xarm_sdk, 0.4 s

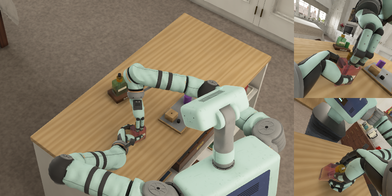R 500 29 89, 0 0 -100, -87 49 1, 30, tips 13 18 104, 18 61 106, 4 61 106. L 503 35 40, 1 -92 -40, -100 -1 0, 34, tips 13 -16 104, 17 -62 105, 4 -63 105. Base. Camera -473 699 1544, 55 -39 -74, -55 -83 4
right.set_servo_cartesian([499.5, 29.1, 89.3, 179.6, 0.1, -119.2])
right.set_gripper_position(318)
right.move_thumb(13.1, 18.4, 104.0)
right.move_index(18.0, 61.1, 105.6)
right.move_middle(3.8, 61.2, 105.5)
left.set_servo_cartesian([503.0, 34.7, 39.7, -179.6, -66.3, -89.8])
left.set_gripper_position(363)
left.move_thumb(13.3, -15.6, 104.4)
left.move_index(17.5, -62.3, 105.4)
left.move_middle(4.1, -62.8, 105.2)
base.move(0.0, 0.0, 0.0)

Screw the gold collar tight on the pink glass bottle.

right.set_servo_cartesian([501.8, 30.7, 89.8, 180.3, -0.1, -110.9])
right.set_gripper_position(324)
right.move_thumb(13.1, 17.3, 105.0)
right.move_index(18.0, 61.1, 105.7)
right.move_middle(3.8, 61.0, 105.5)
left.set_servo_cartesian([503.2, 35.0, 39.6, -179.7, -66.2, -89.8])
left.set_gripper_position(205)
left.move_thumb(14.3, -39.4, 98.1)
left.move_index(17.2, -48.3, 102.2)
left.move_middle(3.5, -53.5, 102.6)
